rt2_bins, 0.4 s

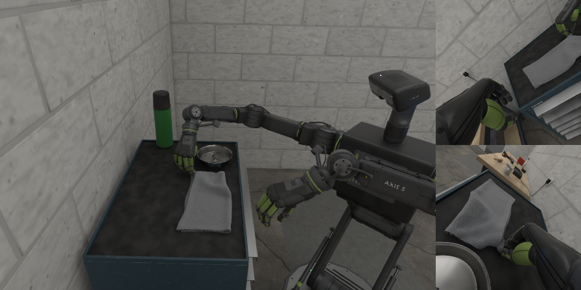R 453 -552 28, 3 3 -100, 81 58 5, 0, tips 17 44 125, 23 55 127, 6 43 123, -12 46 122, -28 49 109. L 535 -108 141, 12 -12 -99, -71 69 -17, 26, tips 15 -26 124, 21 -67 125, 4 -68 125, -13 -68 122, -27 -69 110. Camera 1040 188 673, -61 -62 -49, -72 70 2

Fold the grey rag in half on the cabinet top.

0 129 131 135 129 126 122 254 128 128 128 128 128 128 128 128 128 128 128 128 128 128 128 128 128 128 128 128 128 186 128 128 128 128 128 128 128 128 128 128 128 128 128 128 128
